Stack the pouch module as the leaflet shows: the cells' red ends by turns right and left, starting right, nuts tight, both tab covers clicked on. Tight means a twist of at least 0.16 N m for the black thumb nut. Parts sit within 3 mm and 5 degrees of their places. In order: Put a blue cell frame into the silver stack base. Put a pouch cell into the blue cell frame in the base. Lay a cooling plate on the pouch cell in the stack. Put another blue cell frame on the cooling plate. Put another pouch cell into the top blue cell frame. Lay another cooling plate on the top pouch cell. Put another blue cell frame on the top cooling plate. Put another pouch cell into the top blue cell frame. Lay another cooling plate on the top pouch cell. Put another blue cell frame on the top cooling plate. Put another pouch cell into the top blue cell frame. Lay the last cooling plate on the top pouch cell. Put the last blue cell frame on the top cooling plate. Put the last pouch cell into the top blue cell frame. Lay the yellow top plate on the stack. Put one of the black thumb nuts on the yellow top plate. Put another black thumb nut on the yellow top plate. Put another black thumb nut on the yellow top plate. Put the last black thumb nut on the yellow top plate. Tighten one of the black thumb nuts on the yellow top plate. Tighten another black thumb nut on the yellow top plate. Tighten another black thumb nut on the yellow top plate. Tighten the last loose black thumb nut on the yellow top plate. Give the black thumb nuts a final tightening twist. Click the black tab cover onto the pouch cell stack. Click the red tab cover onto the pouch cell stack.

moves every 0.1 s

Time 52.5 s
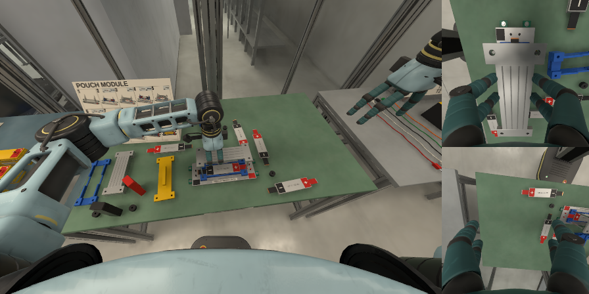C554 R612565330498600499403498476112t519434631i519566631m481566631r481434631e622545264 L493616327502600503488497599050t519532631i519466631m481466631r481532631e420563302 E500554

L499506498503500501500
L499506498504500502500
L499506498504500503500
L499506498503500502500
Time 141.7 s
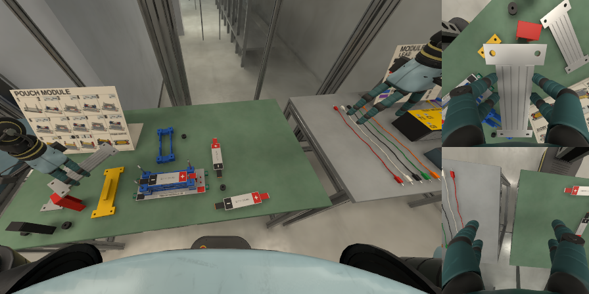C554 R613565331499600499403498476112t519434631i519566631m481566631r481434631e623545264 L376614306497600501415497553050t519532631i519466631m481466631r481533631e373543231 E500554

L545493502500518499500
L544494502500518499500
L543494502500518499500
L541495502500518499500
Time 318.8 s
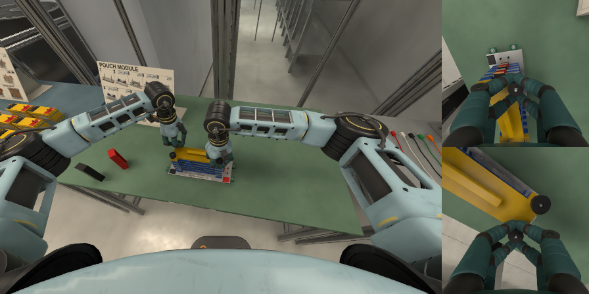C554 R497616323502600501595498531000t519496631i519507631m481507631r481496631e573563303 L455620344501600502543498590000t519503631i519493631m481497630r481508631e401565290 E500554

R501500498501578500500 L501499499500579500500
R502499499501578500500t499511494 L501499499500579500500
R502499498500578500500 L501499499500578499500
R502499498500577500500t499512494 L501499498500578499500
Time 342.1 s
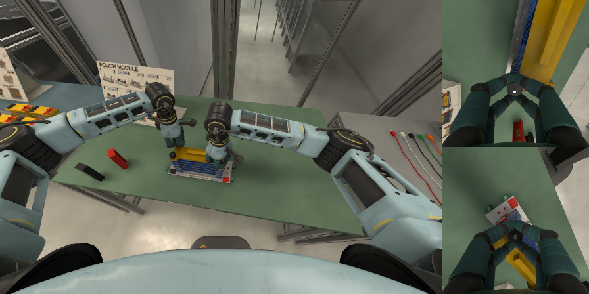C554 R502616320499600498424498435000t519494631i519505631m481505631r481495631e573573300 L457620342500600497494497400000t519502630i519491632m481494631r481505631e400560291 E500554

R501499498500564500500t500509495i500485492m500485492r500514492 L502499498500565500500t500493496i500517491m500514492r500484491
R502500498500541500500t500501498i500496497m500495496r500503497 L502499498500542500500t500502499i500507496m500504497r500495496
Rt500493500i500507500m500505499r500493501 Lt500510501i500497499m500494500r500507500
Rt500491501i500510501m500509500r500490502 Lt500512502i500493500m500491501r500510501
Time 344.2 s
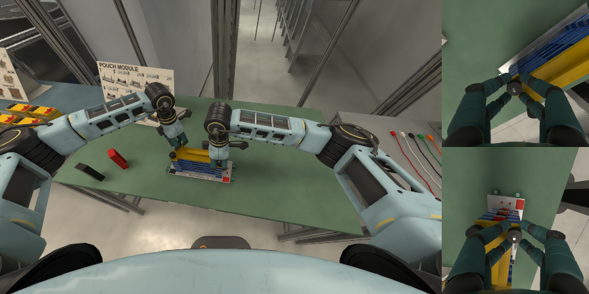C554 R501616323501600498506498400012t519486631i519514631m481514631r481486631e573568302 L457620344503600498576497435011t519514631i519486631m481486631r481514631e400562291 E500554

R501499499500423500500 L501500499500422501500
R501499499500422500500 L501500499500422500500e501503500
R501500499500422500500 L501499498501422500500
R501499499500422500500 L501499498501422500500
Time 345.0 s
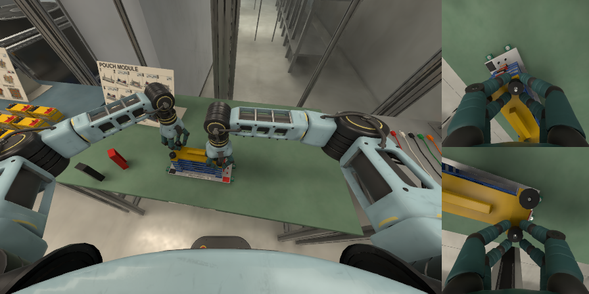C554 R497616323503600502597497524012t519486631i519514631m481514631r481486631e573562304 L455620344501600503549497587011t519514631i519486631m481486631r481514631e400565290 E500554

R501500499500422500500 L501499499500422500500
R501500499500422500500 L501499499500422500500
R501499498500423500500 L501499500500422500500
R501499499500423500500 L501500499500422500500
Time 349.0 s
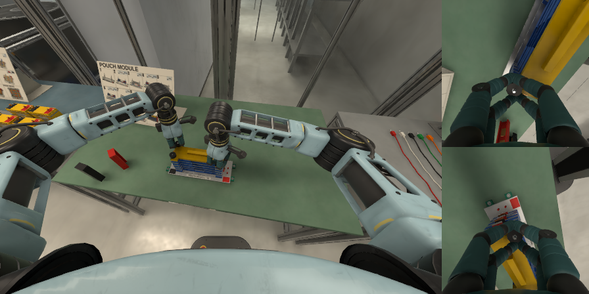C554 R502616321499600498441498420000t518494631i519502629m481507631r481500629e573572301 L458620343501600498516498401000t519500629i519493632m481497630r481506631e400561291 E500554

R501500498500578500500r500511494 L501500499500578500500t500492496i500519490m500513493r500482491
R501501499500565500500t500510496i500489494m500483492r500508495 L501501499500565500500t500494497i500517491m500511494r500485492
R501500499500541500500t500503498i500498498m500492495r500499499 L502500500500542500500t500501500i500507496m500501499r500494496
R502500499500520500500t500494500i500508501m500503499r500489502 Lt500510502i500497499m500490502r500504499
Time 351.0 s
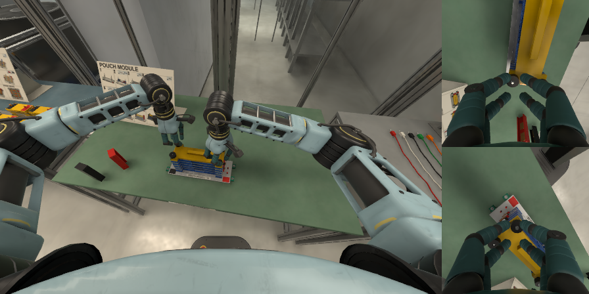C554 R502609322499600497433498426014t518485631i519515631m481515631r481485631e572570302 L458613342501600498506497400013t518515631i519485631m481485631r481515631e399558291 E500554

R502498505500430500500 L500498492500430500500
R502499505500430500500 L499498491500430500500
R502500504500431501500 L498498491500430500500
R502499505500431501500 L498499491500430500500
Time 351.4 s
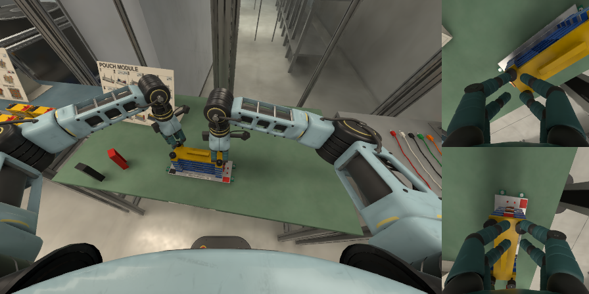C554 R502609326501600497506497400014t518485631i519515631m481515631r481485631e572566303 L457613340502600499575497434013t518515631i519485631m481485631r481515631e397559290 E500554

R502499506500431500500 L499500492500430500500e498501498
R502500507501430500500 L500500492499430500500e498501498
R502500507501430500500 L500500492499430500500e498501498
R502500506500430500500 L500499492500430500500
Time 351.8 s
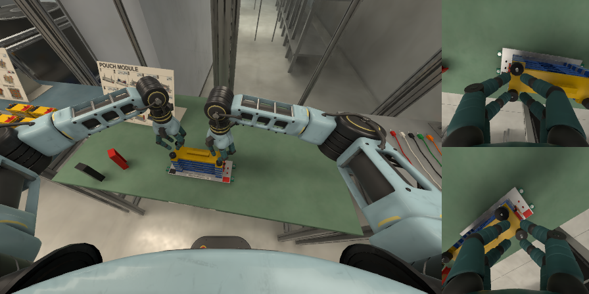C554 R500609330503600499575497434014t518485631i519515631m481515631r481485631e572563304 L456613339503600500600497507013t518515631i519485631m481485631r481515631e396559289 E500554

R502499506500430501500 L500499492500430500500
R502499505500430501500 L500500491500430500500
R502500505500431501500 L500500492500429500500
R502499506501431500500 L500499492500429500500
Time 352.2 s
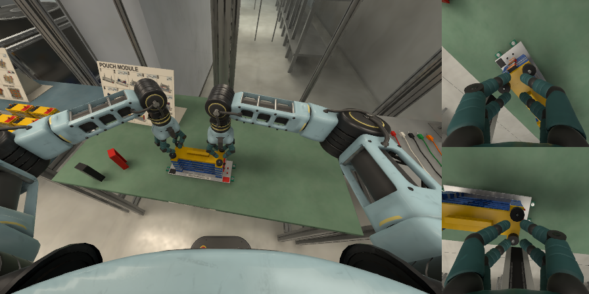C554 R498609331502600501600498507014t518485631i519515631m481515631r481485631e573560304 L454613336502600503564497576013t518515631i519485631m481485631r481515631e395560287 E500554

R502499506501431500500 L500499492499430500500
R502499505500430500500 L500500492499430500500
R502499505500430500500 L500500492499430500500
R502499505500430500500 L499500492500430501500e498501498
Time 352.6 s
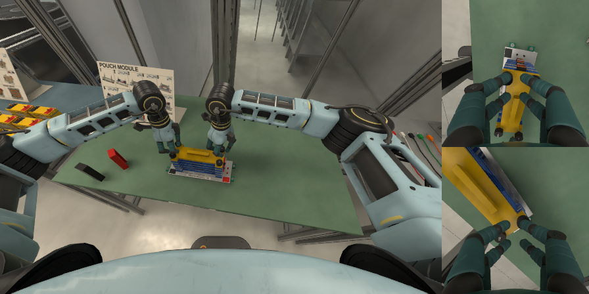C554 R498609332501600502566498575014t518485631i519515631m481515631r481485631e572558305 L453613333500600503491497600013t518515631i519485631m481485631r481515631e394562286 E500554

R503499506500430500500 L499500492500430500500
R503500506500430500500 L499499492500430500500
R502500506500430500500 L500499492500430500500
R501500505500431501500 L500500492499430500500
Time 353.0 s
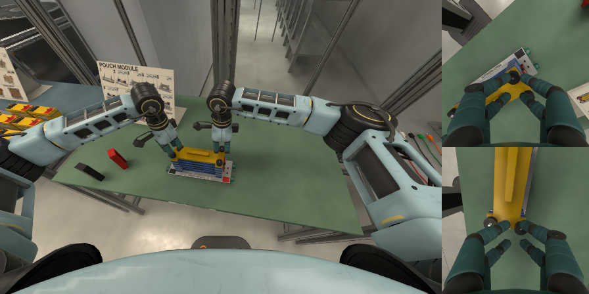C554 R499609332499600502493498600014t518485631i519515631m481515631r481485631e572556305 L453613330498600502423497563013t518515631i519485631m481485631r481515631e393562284 E500554

R501500505500431501500 L499500493499430500500
R501500504500434500500 L499501494500433500500
R501500503500440500500 L499501496500439500500
R501500501500458500500 L500501497500458500500
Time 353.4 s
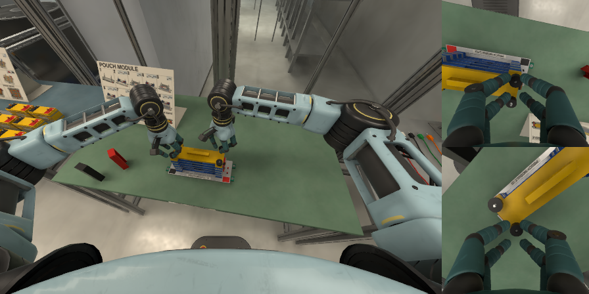C554 R501609332498600501427498568014t518485631i519515631m481515631r481485631e572555305 L453613327497600500400497492013t518515631i519485631m481485631r481515631e392564283 E500554

R501500500500477500500 L500500497500477500500
hold
hold
hold
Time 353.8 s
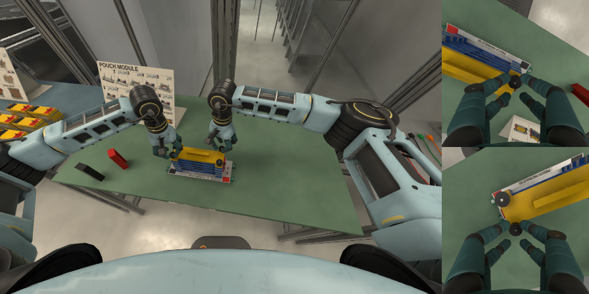C554 R502609333498600500415498552014t518485631i519515631m481515631r481485631e572555305 L453613327498600499404497473013t518515631i519485631m481485631r481515631e392564283 E500554

hold
R501505499 L501505499
R502510499500501500500 L501511499
R501515499 L501515499
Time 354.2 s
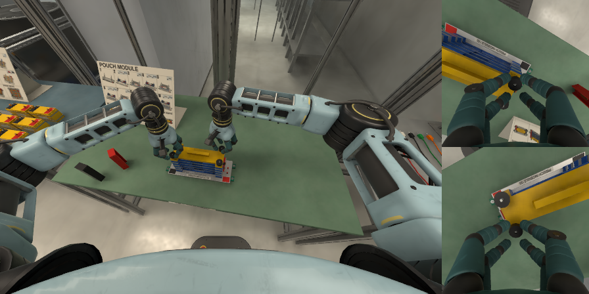C554 R502611333498600500415498552014t518485631i519515631m481515631r481485631e572556305 L453615327498600499404497473013t518515631i519485631m481485631r481515631e392565283 E500554

R500516500501502500500 L502515499
R500512499 L502510499
L501505499
R501502499500500500500
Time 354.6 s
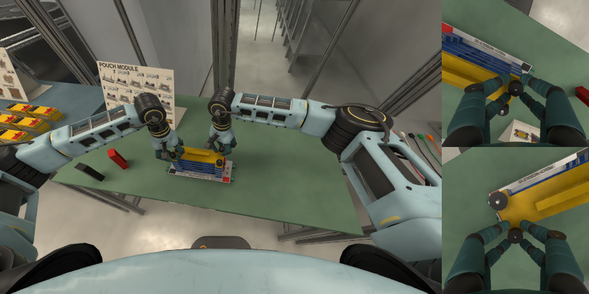C554 R501615333498600501416498554014t518485631i519515631m481515631r481485631e572558305 L454619327498600499404497473013t518515631i519485631m481485631r481515631e392566283 E500554

R501500499t500504500i500495500m500495500r500505500 Lt500495500i500505500m500504500r500495500
hold
Rt500504500i500495500m500494500r500505500 Lt500495500i500505500m500504500r500495500
R501499500t500504500i500495500m500494500r500506500 Lt500495500i500505500m500504500r500495500
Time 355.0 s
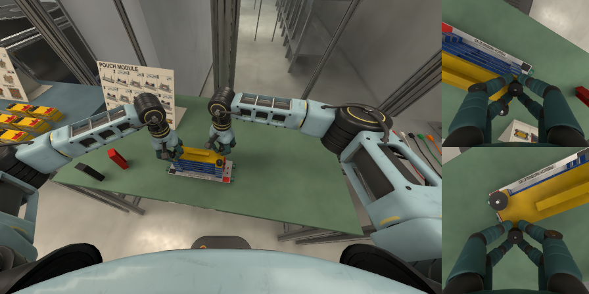C554 R501615333498600500415498553005t518489631i519510631m481510631r481489631e571558305 L454619327498600499404497473003t518510631i519490631m481489631r481511631e392566283 E500554

Rt500504500i500495500m500494500r500505500 Lt500495500i500505500m500504500r500495500
Rt500504501i500495500m500495500r500506500 Lt500495500i500505500m500504500r500495500
Rt500504501r500502500 Lm500504501r500495500
Rt500501499i500497498m500496498r500504498 Lt500500499m500504500
Rt500505497i500491495m500490495r500510495 Lt500495498i500507497m500505498r500493497
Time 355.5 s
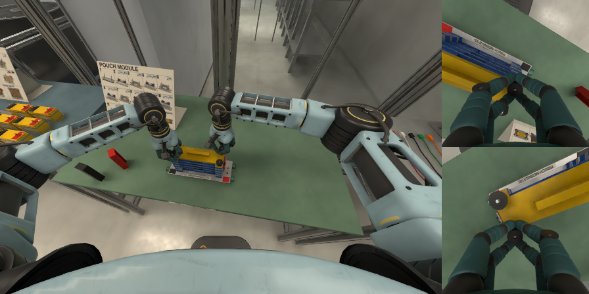C554 R501615333498600501416498553000t518493632i519507632m481507632r481492632e571558305 L454619327498600499404497473000t518507632i519493632m481492632r481507632e392566283 E500554

Rt500509495i500485492m500484492r500516492 Lt500491495i500513493m500511493r500487493
Rt500508496m500485492 Lt500489495i500515492m500513493r500485492
Rt500506497i500488495m500488494r500513494 Lt500491496i500512494m500510495r500489494
Lm500510495
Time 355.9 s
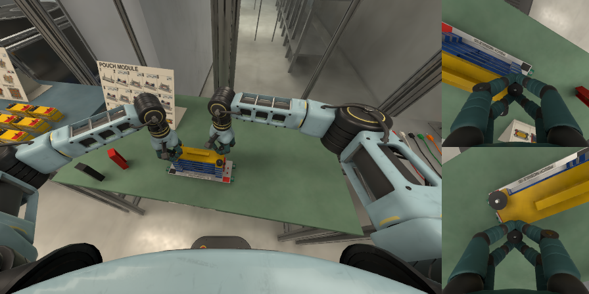C554 R501615333498600500416498554000t519494630i519505631m481504631r481493631e571558305 L454619327498600499404497473000t518506631i519495631m481493630r481505631e392566283 E500554

R501499498500513500500 L502499499500514500500e500495502
R501499498500537500500 L502499498500537500500
R501499499500559500500t500507497i500487494m500487494r500514493 L502498499500559500500
R502499499500572500500t500508496i500486492m500485492r500516492 L501499498500572500500t500490496i500514493m500511495r500488494
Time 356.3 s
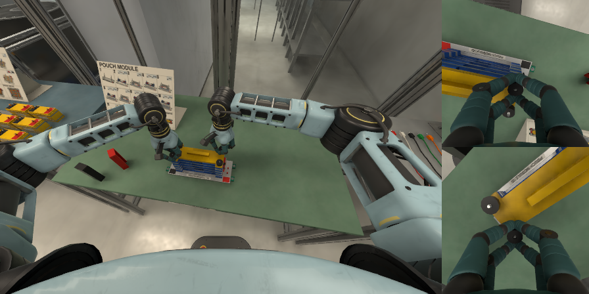C554 R500615333498600501437498577000t519495630i519502630m481503630r481496630e571558304 L453619327497600500400497504000t518506631i519494631m481496629r481503630e392565283 E500554

R502499498501577500500t500508496i500487493m500485492r500515492 L501498498500577500500t500489495i500515492m500510495r500488494
R502499498501578500500m500484491r500515492 L501498498500578500500t500488494i500517491m500512494r500485492
R501499498500579500500i500487493 L501498498500578500500
R501499498500579500500 L501499498500578500500
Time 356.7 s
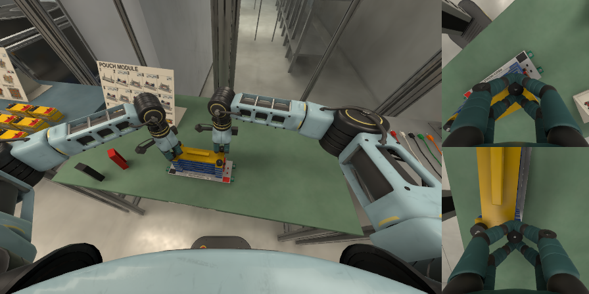C554 R499615335500600502518498598000t519494630i519502630m481504631r481496630e571559304 L452619328498600501439498579000t518505631i519494631m481496629r481504631e392564283 E500554

R501498498500579500500e498508499 L501499498500579500500
R500498498501579500500 L502499498500579500500
R500498498501579500500 L502499498501579500500
R501498498500579500500 L501498498501579500500t500491496e501492503
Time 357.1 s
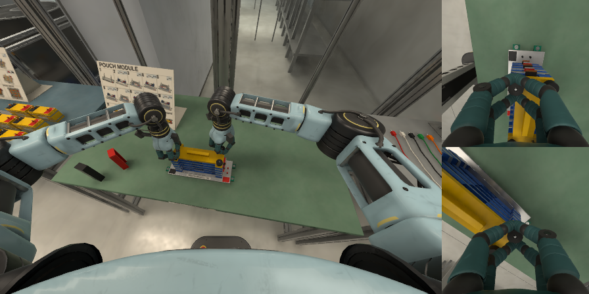C554 R499615337502600501588498547000t519494630i519502630m481505631r481497630e571562304 L452619329500600502523498597000t519503630i519496630m481496629r481506631e392562283 E500554

R501498498500579500500 L501498499501579500500
R501499498500579500500 L502498499500579500500
R501499498501579500500 L502499498500578500500
R501499498501579500500 L501499498500578500500
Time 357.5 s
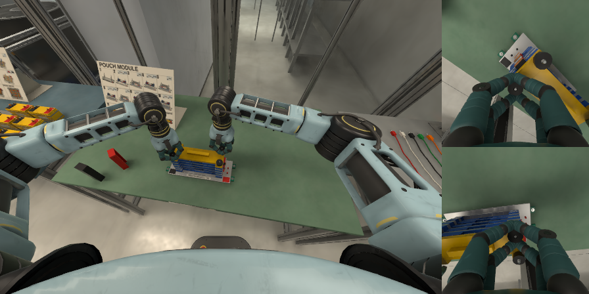C554 R501615339502600499592498461000t519494630i519502630m481506632r481496630e571564303 L454619330502600501590498543000t519503630i519494631m481496629r481506631e392560284 E500554

R501499498500578500500 L501499498500579500500
R501499498500578500500e498512497 L501499498500579500500
R502499498500579500500 L502499499500579500500
R501499499500579500500 L502499499500579500500i500519490
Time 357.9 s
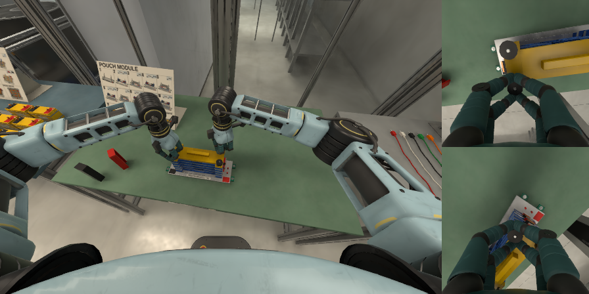C554 R503615338501600498528498404000t519493630i519503630m481506632r481496630e571567302 L455619329502600499590498457000t519503630i519493632m481496629r481506631e392559284 E500554

R501499499500579500500 L502499499500579499500
R501499499500579500500 L501499498500579500500
R502500499500579500500 L501500499500578500500e500495501
R502500499500579500500 L501500499500578500500
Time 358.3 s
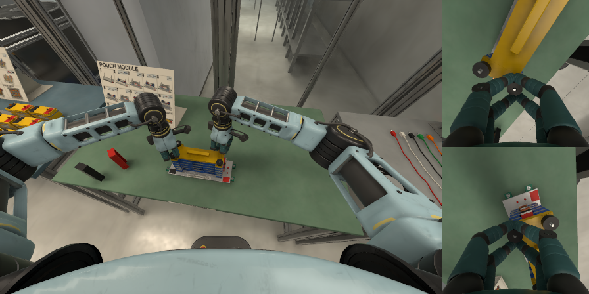C554 R505615336499600498443498418000t519493630i519503630m481506632r481496630e571571302 L455619328501600498524498403000t519503630i519493632m481496629r481506631e392559284 E500554

R502500500500579500500 L501500499500579500500
R502499499500579500500 L502500499500579500500
R502499499500566500500t500509496i500487493m500483491r500513493 L502500499500566500500t500492496i500517492m500511495r500485492
R502500499500542500500t500503498i500496497m500493495r500504497 L503500499500542500500t500499498i500508495m500503498r500494496
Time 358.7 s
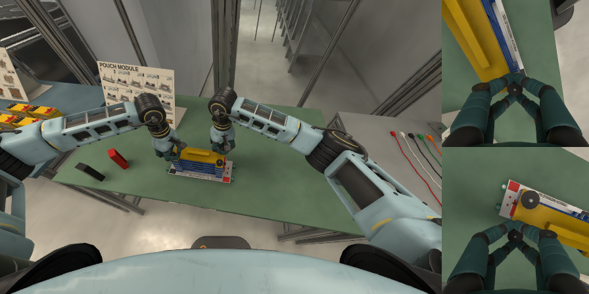C554 R504615334498600499401498490000t519493630i519503630m481506632r481496630e569574301 L455619327499600498442498419000t519503630i519493632m481496629r481506631e392558284 E500554

Rt500496500i500507500m500504498r500494500 Lt500508500i500497499m500494501r500504499
Rt500493501i500510501m500507500r500491501 Lt500510501i500493500m500490502r500507500
R501500499i500509501m500506500 Li500493500
Ri500508501r500494501 Lm500492502r500505500
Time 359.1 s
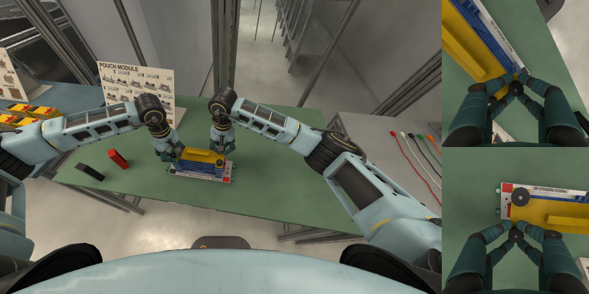C554 R503615333498600500400498507008t519487631i519511631m481512631r481489631e569575300 L455619327499600498429498430008t519513631i519488631m481489630r481512631e392558284 E500554

Lm500495501r500502500
Ri500502500 Lm500498500
hold
Ri500499500 Lm500501500
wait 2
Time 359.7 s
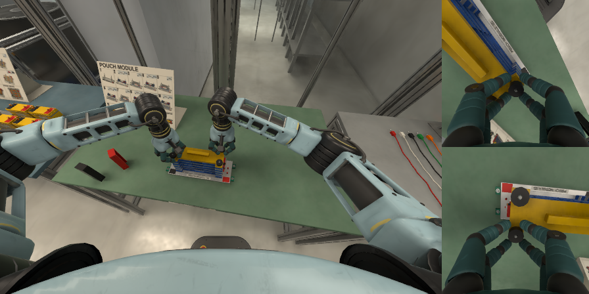C554 R503615333498600500400498507013t519486631i519514631m481514631r481486631e569575300 L455619327499600498429498430012t519514631i519486631m481486631r481514631e392558284 E500554

R501499498500476500500 L500499499500475500500
R501499498500452500500 L500499499500451500500
R501499498500433500500 L500500499500432500500
R501499499500426500500 L500500498500425500500e501500501
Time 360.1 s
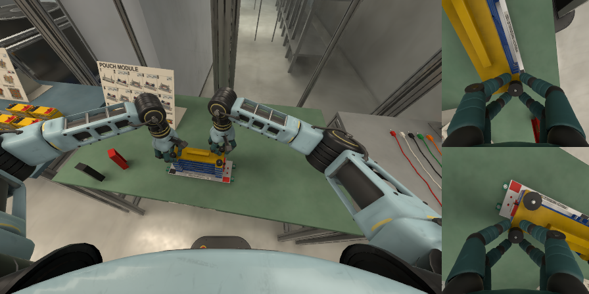C554 R504615334498600499406498467012t519486631i519514631m481514631r481486631e570573301 L455619328500600497463497407012t519514631i519486631m481486631r481514631e392558284 E500554

R501500499500423500500 L500499499500423500500
R501499500500422500500 L500499499500422500500
R501499499500422500500 L501499498500422500500
R501499499500422500500 L501499498500421500500
